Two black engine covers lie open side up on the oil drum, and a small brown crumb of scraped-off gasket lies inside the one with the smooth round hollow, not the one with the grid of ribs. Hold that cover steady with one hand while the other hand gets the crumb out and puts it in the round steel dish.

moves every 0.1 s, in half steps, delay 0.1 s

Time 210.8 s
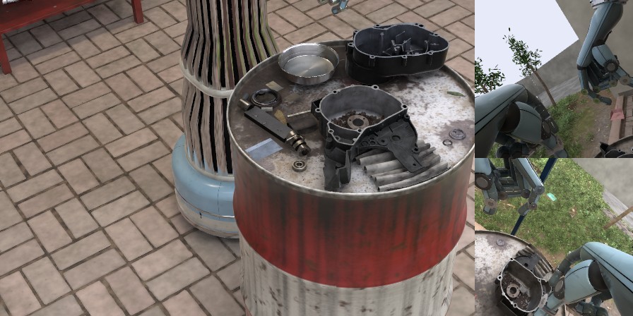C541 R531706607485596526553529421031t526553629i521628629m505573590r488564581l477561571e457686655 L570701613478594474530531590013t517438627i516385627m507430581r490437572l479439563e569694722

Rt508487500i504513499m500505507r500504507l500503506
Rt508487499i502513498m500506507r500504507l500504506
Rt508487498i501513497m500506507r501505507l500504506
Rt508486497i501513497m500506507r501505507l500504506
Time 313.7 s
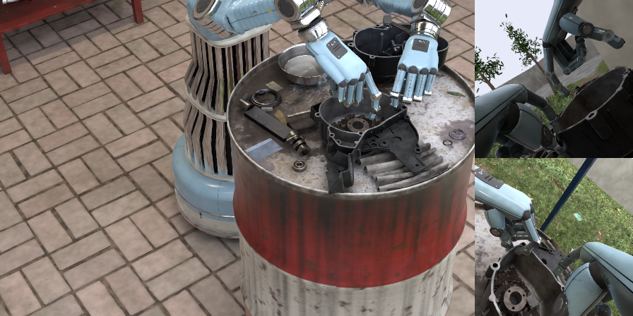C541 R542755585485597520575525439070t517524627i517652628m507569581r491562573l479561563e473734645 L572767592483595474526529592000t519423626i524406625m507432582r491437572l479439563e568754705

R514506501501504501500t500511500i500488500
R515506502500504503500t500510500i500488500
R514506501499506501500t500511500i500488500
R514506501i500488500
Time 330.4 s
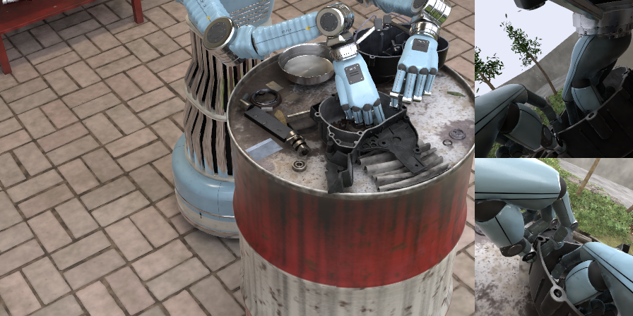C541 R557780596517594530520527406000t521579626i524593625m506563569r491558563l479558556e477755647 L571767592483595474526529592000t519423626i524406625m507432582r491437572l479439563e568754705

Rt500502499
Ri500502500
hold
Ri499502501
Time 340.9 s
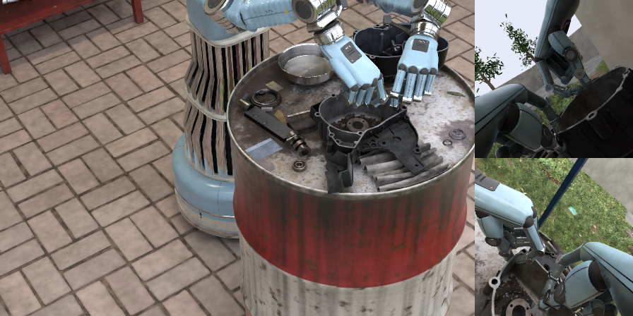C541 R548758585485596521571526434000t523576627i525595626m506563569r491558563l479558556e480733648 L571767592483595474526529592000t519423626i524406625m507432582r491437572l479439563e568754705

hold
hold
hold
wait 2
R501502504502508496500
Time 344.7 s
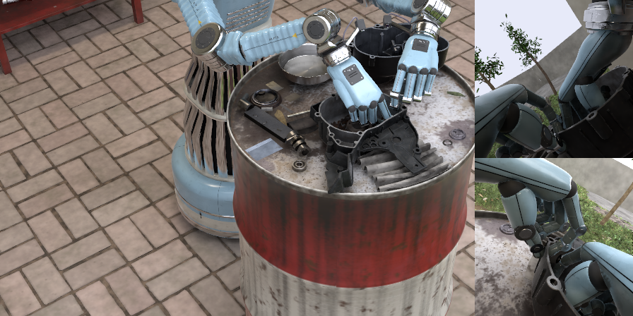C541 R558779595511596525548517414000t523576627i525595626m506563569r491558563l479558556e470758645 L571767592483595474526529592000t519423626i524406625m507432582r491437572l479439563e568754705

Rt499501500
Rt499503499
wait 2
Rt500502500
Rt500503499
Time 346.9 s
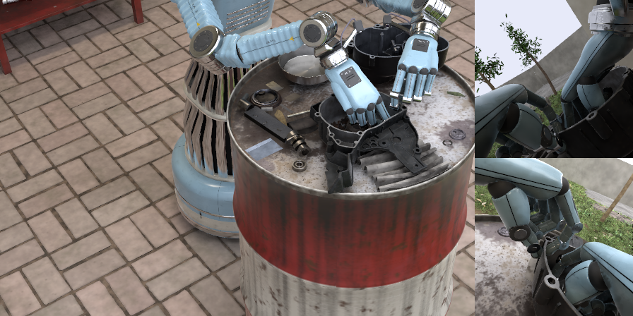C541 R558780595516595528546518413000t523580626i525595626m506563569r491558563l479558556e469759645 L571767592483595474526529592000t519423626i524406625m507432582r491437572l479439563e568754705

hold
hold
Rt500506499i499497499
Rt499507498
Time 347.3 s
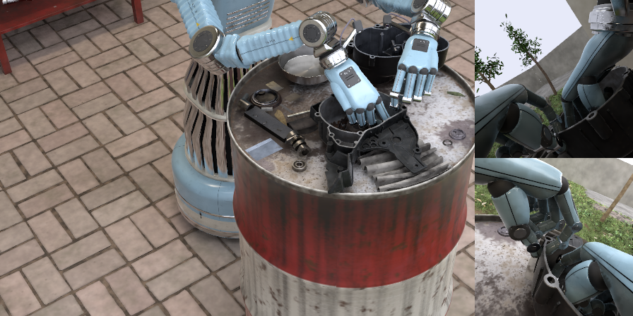C541 R557780595516595528546518413000t524581626i525595626m506563569r491558563l479558556e468759645 L571767592483595474526529592000t519423626i524406625m507432582r491437572l479439563e568754705

Rt498506498
Rt499505498
hold
hold
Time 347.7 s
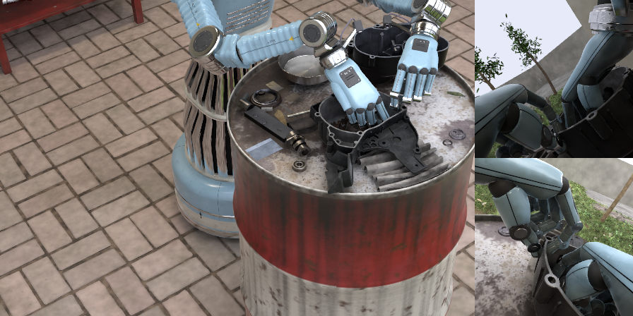C541 R558780595516595528546518413000t523583625i524595626m506563569r491558563l479558556e468759645 L571767592483595474526529592000t519423626i524406625m507432582r491437572l479439563e568754705

hold
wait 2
R500500500t501504499
R500498500
R500496500t500504499
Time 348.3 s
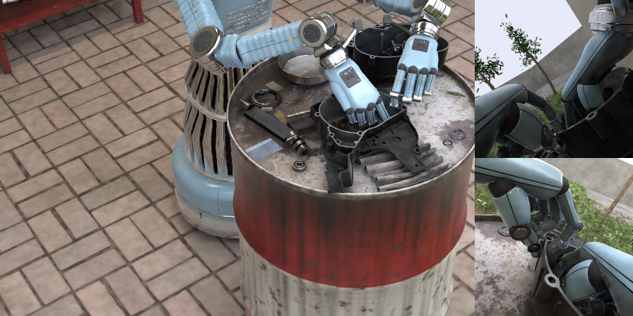C541 R558780595516595528546518413000t523583626i524595626m506563569r491558563l479558556e469759645 L571767592483595474526529592000t519423626i524406625m507432582r491437572l479439563e568754705

R500494500
R500492500
R497488500
R492472497501500501500
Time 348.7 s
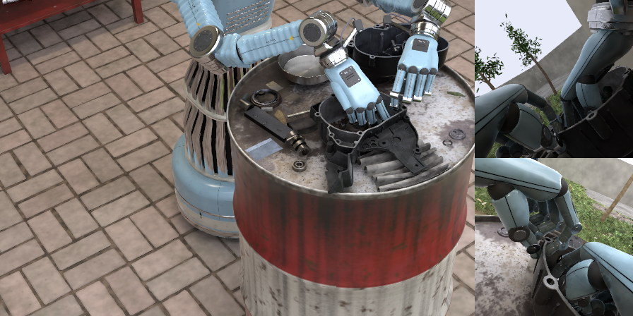C541 R557779595516595528546518413000t523583625i524595626m506563569r491558563l479558556e469759645 L571767592483595474526529592000t519423626i524406625m507432582r491437572l479439563e568754705

R488456492500498503500
R486452488498492507500
R489456485498486510500
R491462487498484513500
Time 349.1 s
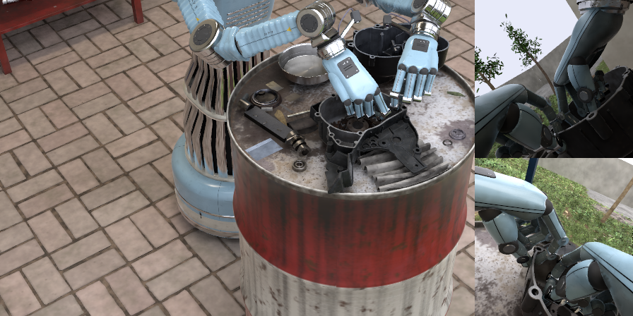C541 R554769592510595528550520416000t523583625i524595626m506563569r491558563l479558556e471751644 L571767592483595474526529592000t519423626i524406625m507432582r491437572l479439563e568754705

R492464488497484511500
R492470488497484511500
R491476487498484510500
R491482487497484508500
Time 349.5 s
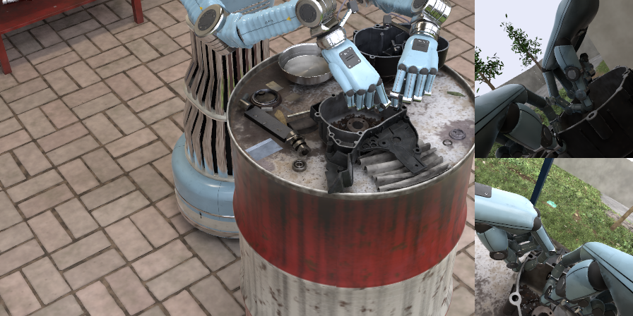C541 R552764590499596527557523421000t523583625i524595626m506563569r491558563l479558556e475742645 L571767592483595474526529592000t519423626i524406625m507432582r491437572l479439563e568754705

R489484488495484507500
R489486488497482508500
R489484488497482508500
R492486488497484508500
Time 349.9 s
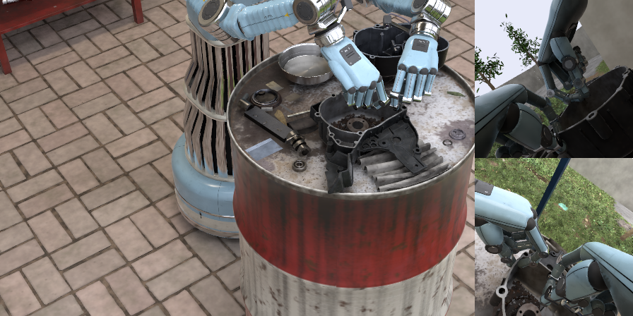C541 R550760587490596525566525429000t523583625i524595626m506563569r491558563l479558556e478736647 L571767592483595474526529592000t519423626i524406625m507432582r491437572l479439563e568754705

R492488491495488507500
R496492496497492503500
R499496499499498501500
R500500500
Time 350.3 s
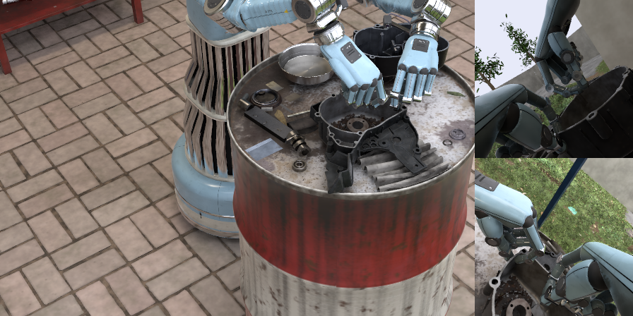C541 R548758585485596522571526434000t523583625i524595626m506563569r491558563l479558556e480732648 L571767592483595474526529592000t519423626i524406625m507432582r491437572l479439563e568754705

hold
Rt500496501i500499500
Rt500493502
hold
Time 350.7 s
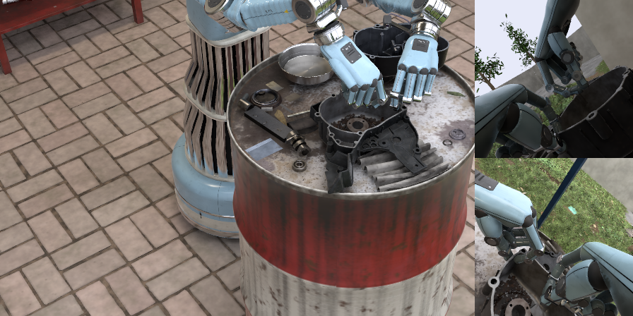C541 R548758585484596522570526434000t523582626i524595626m506563569r491558563l479558556e480732648 L571767592483595474526529592000t519423626i524406625m507432582r491437572l479439563e568754705

Rt500497500
Rt500499500
Rt500499500
hold
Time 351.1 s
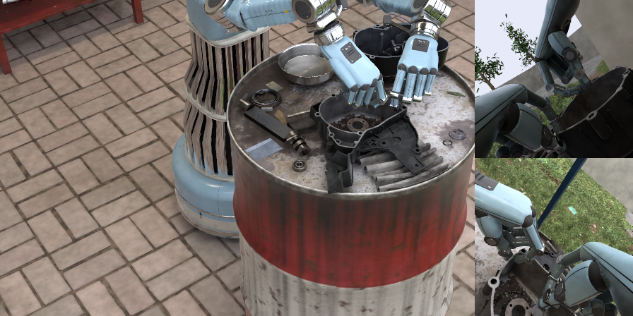C541 R548759585485596522570526434000t524577627i524595626m506562569r491558563l479558556e480732648 L571767592483595474526529592000t519423626i524406625m507432582r491437572l479439563e568754705

hold
Rt500499500
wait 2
R501502504500506494500
R502504509501514489500
R504506510502520487500
R504506510502520487500
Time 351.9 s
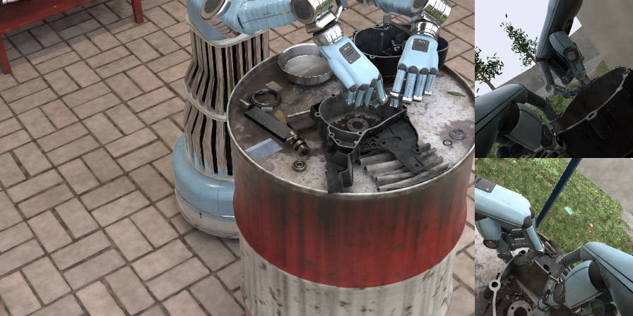C541 R549759586491597523567523429000t524576627i524595626m506562569r491558563l479558556e475738645 L571767592483595474526529592000t519423626i524406625m507432582r491437572l479439563e568754705

R507508510501520486500
R505508509502522485500
R504506510502520485500
R505508512501520486500e478524493
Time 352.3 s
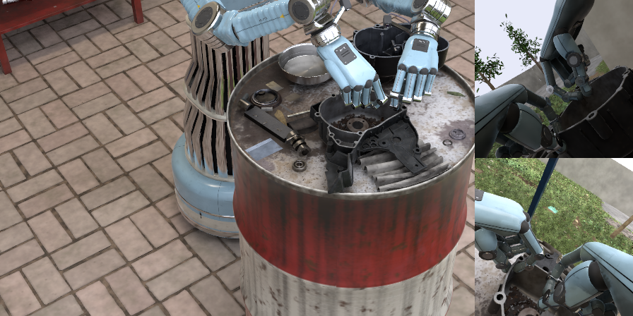C541 R551761588507597524555516418000t524576627i524595626m506562569r491558563l479558556e470746644 L571767592483595474526529592000t519423626i524406625m507432582r491437572l479439563e568754705

R505510512502520487500
R505514512502518487500
R512530516502512490500
R519552521502506496500
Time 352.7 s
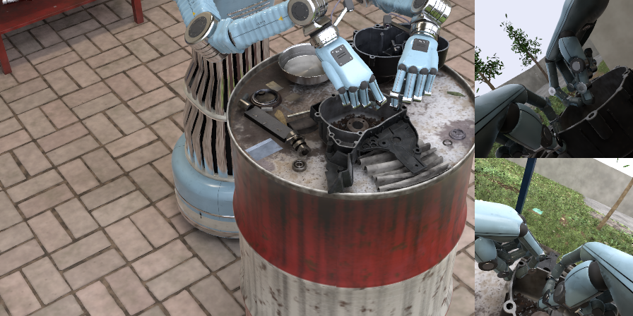C541 R553764590518596523546512412000t524576627i524595626m506562569r491558563l479558556e466752643 L571767592483595474526529592000t519423626i524406625m507432582r491437572l479439563e568754705

R520562519
R518558517
R512544511
R510530508
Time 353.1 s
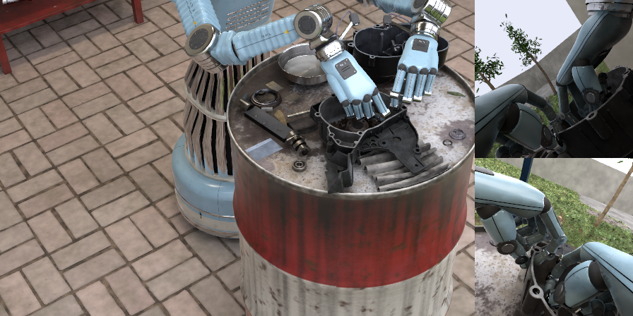C541 R557776594520595523545512411000t524576627i524595626m506562569r491558563l479558556e467760644 L571767592483595474526529592000t519423626i524406625m507432582r491437572l479439563e568754705

hold
R501502501
hold
R499500501
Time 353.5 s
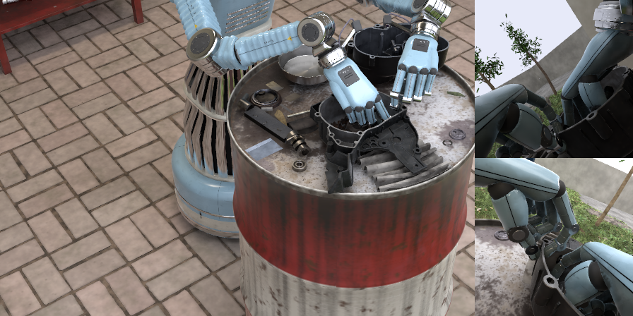C541 R558779594520595523545512411000t524576627i524595626m506562569r491558563l479558556e467761644 L571767592483595474526529592000t519423626i524406625m507432582r491437572l479439563e568754705

hold
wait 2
R500500500500502500500
R500502500
R499504501501502501500
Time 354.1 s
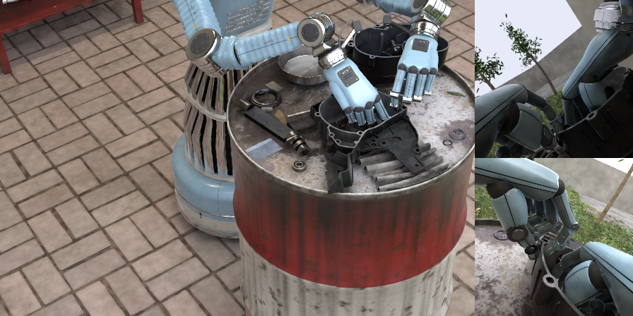C541 R558780594520595523544513411000t524576627i524595626m506562569r491558563l479558556e467761645 L571767592483595474526529592000t519423626i524406625m507432582r491437572l479439563e568754705

R499502501
Rt500501500
Rt500503499
hold
Rt499503499
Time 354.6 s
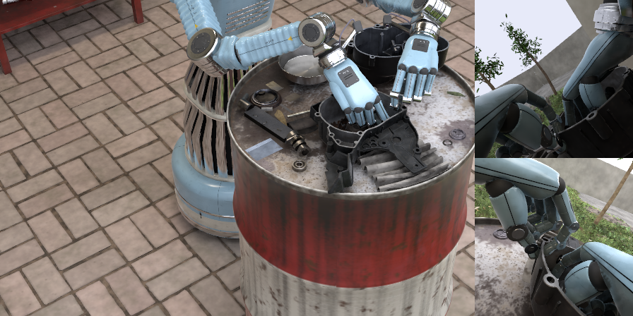C541 R557780594519595524543513411000t524578626i524595626m506563569r491558563l479558556e467761645 L571767592483595474526529592000t519423626i524406625m507432582r491437572l479439563e568754705

R500500500500502500500t499503499
R500502500501504499500
R499502501501506499500t499503499
R500502503
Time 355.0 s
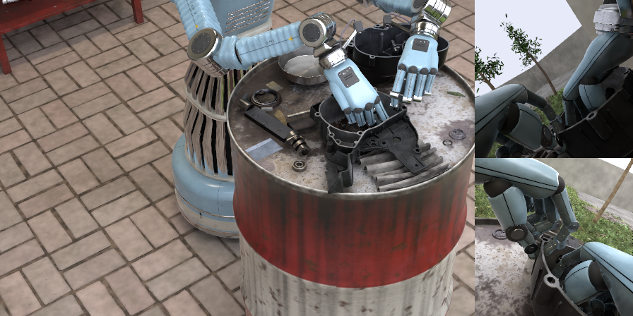C541 R557780594521595524541514410000t524580626i524595626m506563569r491558563l479558556e467761645 L571767592483595474526529592000t519423626i524406625m507432582r491437572l479439563e568754705

R501502501501502501500t500503499
hold
hold
Rt500503500i499497499
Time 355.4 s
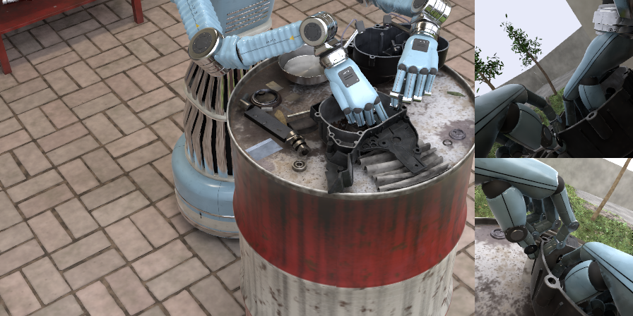C541 R558780595520595524540515410000t524581625i524595626m506563569r491558563l479558556e468761645 L571767592483595474526529592000t519423626i524406625m507432582r491437572l479439563e568754705

hold
Ri500497499
Rt500498501
Rt499497501
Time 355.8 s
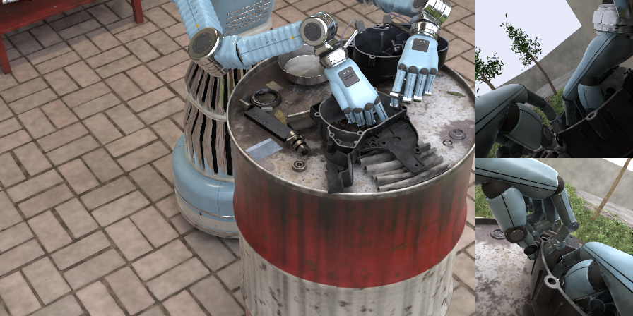C541 R558780595520595524540515410000t525582626i524595626m506563569r491558563l479558556e468761645 L571767592483595474526529592000t519423626i524406625m507432582r491437572l479439563e568754705

hold
Rt498495501
Rt498493502
Rt497493502
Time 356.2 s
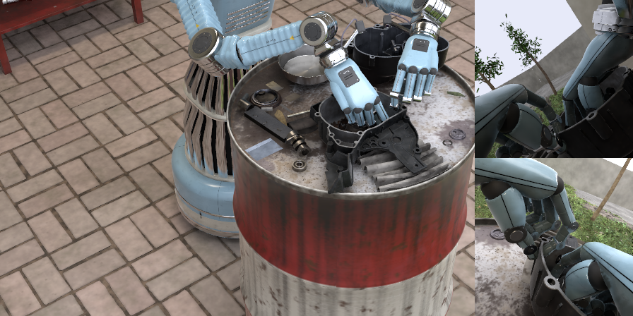C541 R558780594520595524540515409000t524578627i524593625m506563569r491558563l479558556e468761645 L571767592483595474526529592000t519423626i524406625m507432582r491437572l479439563e568754705

Rt497493501
hold
Rt498495501
Rt499493501i500502501
